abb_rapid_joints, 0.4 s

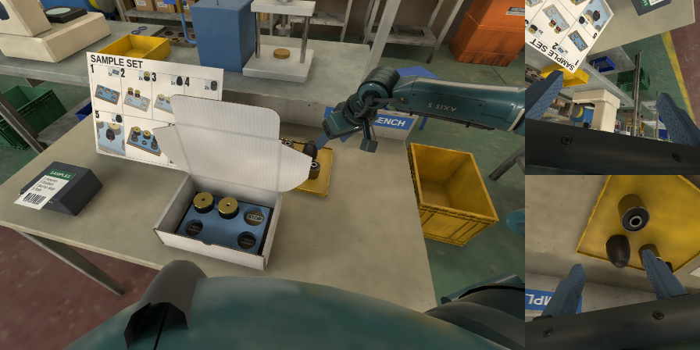R joints 78 67 -90 100 -108 60 -149, 523 -349 124, 38 5 -92, -11 99 1, 67. L joints 119 46 -89 94 -104 93 -119, 562 263 456, 60 18 -78, -27 96 1, 110. Torso joints 445. Base. Head -17 49. Camera 104 -23 550, 63 -20 -75, -30 -96 0
T_ROB_R: MoveAbsJ [78.2,66.7,-90.1,99.7,-107.6,60.3,-149.0], vmax, fine, tool0;
T_ROB_R: g_MoveTo 67.4;
T_ROB_L: MoveAbsJ [118.7,45.9,-88.9,94.4,-103.5,92.7,-118.8], vmax, fine, tool0;
T_ROB_L: g_MoveTo 110.0;
Set_torso [444.5];
Set_base [0.0,0.0,0.0];
Set_head [-17.2,48.6];

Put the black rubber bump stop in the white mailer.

T_ROB_R: MoveAbsJ [77.4,56.8,-93.5,85.4,-105.6,54.7,-154.2], vmax, fine, tool0;
T_ROB_L: MoveAbsJ [118.8,45.9,-88.8,94.2,-103.4,92.8,-119.0], vmax, fine, tool0;
Set_torso [443.1];
Set_base [-0.1,0.3,0.0];
